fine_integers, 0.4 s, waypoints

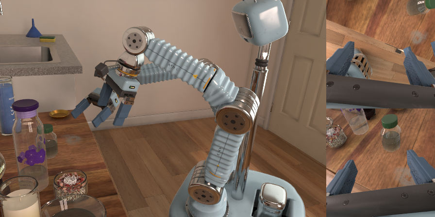R 477 307 880, 21 87 -46, 97 -23 0, 94. L 335 379 960, 33 10 -94, 82 -52 23, 94. Camera -99 1082 1303, 34 -87 -37, -92 -38 6
47744,30670,87981,-17583,-13862,-10736,9400,33540,37906,96003,26226,15034,5192,9366

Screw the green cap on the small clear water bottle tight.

47522,30391,88249,-17678,-13953,-10621,9400,33544,37896,96006,26215,15031,5228,9366
